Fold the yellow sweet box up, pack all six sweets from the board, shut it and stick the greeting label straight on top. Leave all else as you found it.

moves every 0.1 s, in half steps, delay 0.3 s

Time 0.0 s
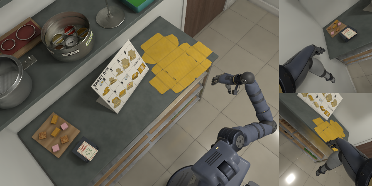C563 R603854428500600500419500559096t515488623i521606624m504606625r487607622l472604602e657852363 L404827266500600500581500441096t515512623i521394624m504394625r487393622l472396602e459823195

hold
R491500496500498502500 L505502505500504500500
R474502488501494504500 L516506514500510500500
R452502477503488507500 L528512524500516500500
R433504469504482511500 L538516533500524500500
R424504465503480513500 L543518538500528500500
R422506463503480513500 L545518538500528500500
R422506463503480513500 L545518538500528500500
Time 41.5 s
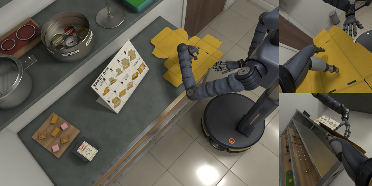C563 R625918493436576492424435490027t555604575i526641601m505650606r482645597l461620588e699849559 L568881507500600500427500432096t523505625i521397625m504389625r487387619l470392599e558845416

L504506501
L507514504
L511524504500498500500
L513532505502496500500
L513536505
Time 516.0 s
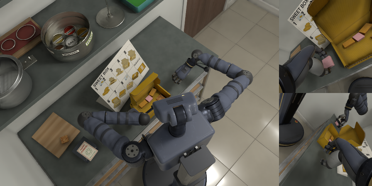C563 R541871455477597509434491425027t515526624i521568625m504568625r487568621l473570609e627818424 L472869389500600500570500429036t516480625i524429625m507429626r490458558l478458552e412804371

L564504575503502503500
L555502579505502503500e560500535
L546500581505502503500
L534504581500502498500
L521514576497502495500
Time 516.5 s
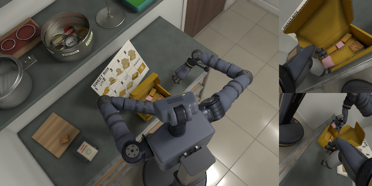C563 R541871455477597509434491425027t515526624i521568625m504568625r487568621l473570609e627818424 L492870407498600502570503429036t516480625i524429625m507429626r490458558l478458552e434802387

L505534552497502495500e504526499
L496552528499502496500e497548493
L494556509
L496552501e498550489
L498544500t502492499
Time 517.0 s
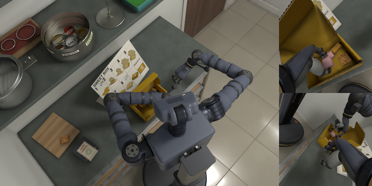C563 R541871455477597509434491425027t515526624i521568625m504568625r487568621l473570609e627818424 L497877423500600500569500428036t516480625i524429625m507429626r490458558l478458552e439807389

L500542498
L500532500
L502522500
L500514500
L498510498t499491499e499518494
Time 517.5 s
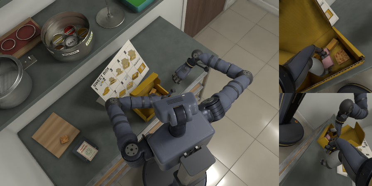C563 R541871455477597509434491425027t515526624i521568625m504568625r487568621l473570609e627819424 L497889423500600500569500428036t517480625i524429625m507430625r490458558l478458552e439817388

hold
hold
hold
Lt500496499i500501500m500501500
Lt500499500i500499500m500499500
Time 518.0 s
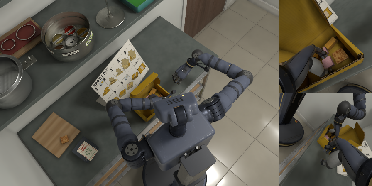C563 R541871455476597509434491425027t515526624i521568625m504568625r487568621l473570609e627819424 L497891423500600501569501428036t516481625i524429625m507430625r490458558l478458552e439819387

Lt500501500i500498500m500498500
Lt500502500i500497500m500497500
Lt500503500i500496500m500495500
Lt500503500m500494501
Lt500503500i500498500m500493501
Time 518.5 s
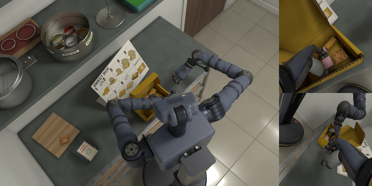C563 R541871455476597509434491425027t515526624i521568625m504568625r487568621l473570609e627819424 L497891423500600501569501428040t516483625i524427625m507430625r490458558l478458552e440819387

Lt500501500m500493501
Lm500493501
hold
R500500500 Lm500496501
hold
